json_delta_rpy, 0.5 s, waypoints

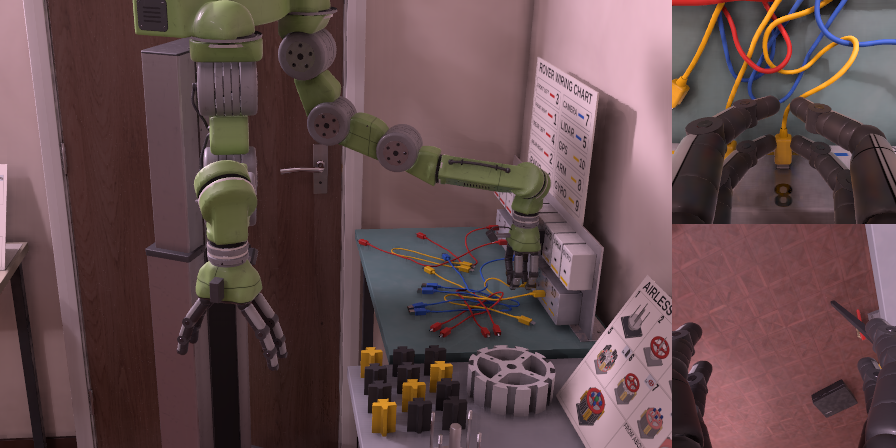R 296 -618 265, 0 0 -100, 100 7 0, 126, tips 18 -74 147, 18 74 147, -18 74 147, -18 -74 147. L 605 247 51, 0 0 -100, -43 90 0, 7, tips 18 12 146, 18 -11 147, -18 -13 147, -18 13 147. Base. Camera 847 -1629 918, -33 87 -37, 93 36 1

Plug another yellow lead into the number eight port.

{"right": {"position": {"x": 0.4, "y": 0.0, "z": -0.1}}, "left": {"position": {"x": 5.2, "y": 2.2, "z": 2.3}, "rotation": {"roll": 0.0, "pitch": -0.4, "yaw": 0.1}, "thumb": {"thumb_x": 0.0, "thumb_y": -0.6, "thumb_z": 0.5}, "index": {"index_x": 0.0, "index_y": 0.2, "index_z": -0.3}, "middle": {"middle_x": 0.0, "middle_y": 26.5, "middle_z": -13.5}, "ring": {"ring_x": 0.0, "ring_y": -26.0, "ring_z": -13.0}}, "base": {"forward": 0.2, "left": 0.1, "turn_left": 0.0}}
